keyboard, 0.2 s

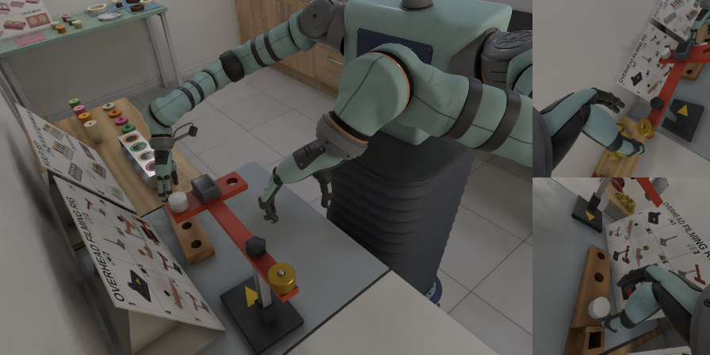R -314 655 753, 0 100 0, -8 0 -100, 56, tips 12 5 105, 20 74 105, 5 74 105. L 13 378 380, 0 100 0, 98 0 20, 64, tips 13 -1 104, 20 -78 106, 5 -78 105. Base. Camera 761, -6 64 76, 100 9 0

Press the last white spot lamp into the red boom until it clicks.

R> f11
